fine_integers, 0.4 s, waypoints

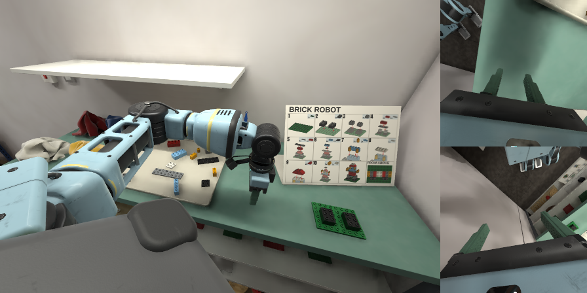R 271 -311 385, 0 0 -100, 0 100 0, 110. L 483 279 54, -3 4 -100, 75 66 0, 46. Base. Head 50 34. Camera 171 68 487, 53 64 -56, 77 -64 0
27070,-31053,38526,-6,-31409,-22,11000,48286,27907,5383,-12710,-28226,-354,4558,0,0,0,8812,5971

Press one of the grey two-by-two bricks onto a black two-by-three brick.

27050,-31067,38590,-3,-31418,-2,11000,39494,39636,5489,-10840,-29052,-152,4558,-15,0,0,8807,5974
